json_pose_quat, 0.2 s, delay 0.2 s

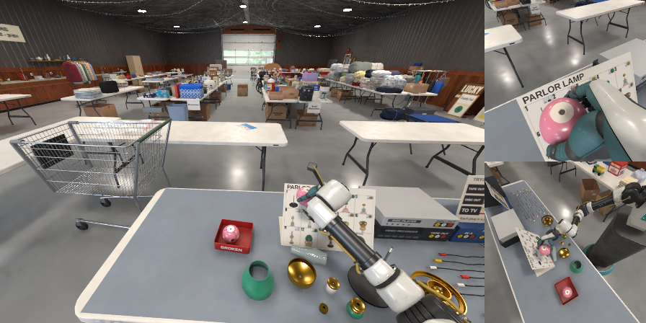R 533 -520 1049, 62 17 -77, 26 -97 0, 76, tips 15 4 125, 21 96 127, 4 94 125, -13 92 121, -28 94 108. Base. Camera 91 -39 1529, 81 -35 -48, -40 -92 1
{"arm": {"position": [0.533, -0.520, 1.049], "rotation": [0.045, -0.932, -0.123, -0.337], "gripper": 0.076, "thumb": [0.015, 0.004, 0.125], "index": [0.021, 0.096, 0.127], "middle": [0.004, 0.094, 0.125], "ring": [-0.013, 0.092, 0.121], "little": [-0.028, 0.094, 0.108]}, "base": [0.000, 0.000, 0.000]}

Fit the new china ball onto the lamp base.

{"arm": {"position": [0.525, -0.523, 1.052], "rotation": [0.045, -0.931, -0.123, -0.340], "gripper": 0.062, "thumb": [0.014, 0.025, 0.124], "index": [0.021, 0.089, 0.128], "middle": [0.004, 0.082, 0.125], "ring": [-0.013, 0.090, 0.121]}, "base": [-0.061, -0.020, -0.191]}
